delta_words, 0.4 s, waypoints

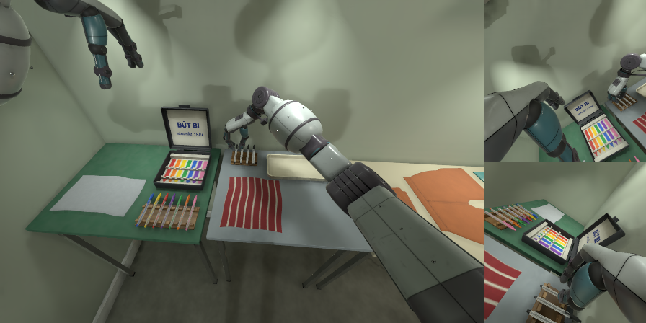R -26 546 648, 0 100 -1, -99 0 10, 15, tips 21 40 153, 30 75 155, 6 76 154. L -303 161 483, 0 100 0, -7 0 -100, 119, tips 21 14 152, 30 -130 154, 6 -130 154. Base. Camera 643, 0 71 70, 100 0 0

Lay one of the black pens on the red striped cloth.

R left 11 down 64 away 4 ccw 2 tipright 10 open 1t501500500i500500500m500501500 L right 0 tipaway 0 B500500500
